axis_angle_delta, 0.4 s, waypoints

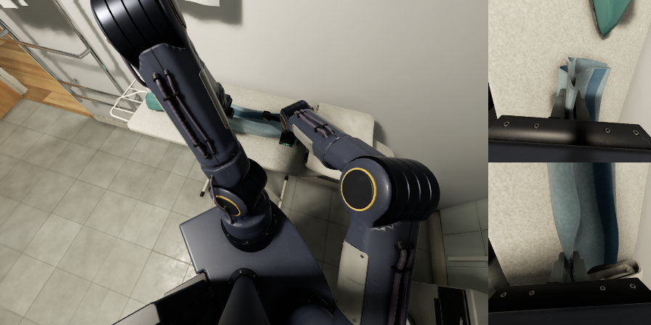R 345 363 945, 26 25 -93, 67 65 36, 11. L 171 544 946, 27 26 -93, 66 65 38, 11. Camera 0 59 1583, 20 39 -90, 89 -46 0

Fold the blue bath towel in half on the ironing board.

right position: 2.2 1.0 7.7; rotation: 0.56 -0.81 -0.17 1.2; gripper: 0.5
left position: 2.9 1.8 7.5; rotation: -0.53 0.66 -0.54 4.4; gripper: 0.5
